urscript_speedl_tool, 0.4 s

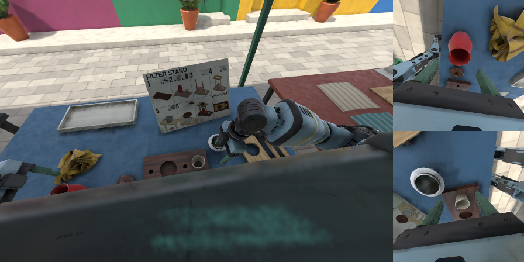R 96 471 224, -25 97 -5, 17 -1 -99, 75. L -468 444 80, 26 96 5, -16 -1 99, 88. Base. Camera 599, 0 83 56, 100 0 0

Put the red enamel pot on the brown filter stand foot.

speedl(in_tool([0.000, 0.000, 0.000, 0.00, 0.00, 0.00]), a=5) # right
rq_move(82) # right
speedl(in_tool([0.026, 0.000, 0.094, 0.00, 0.00, 0.00]), a=5) # left
rq_move(51) # left
set_base([0.000, 0.000, 0.000])
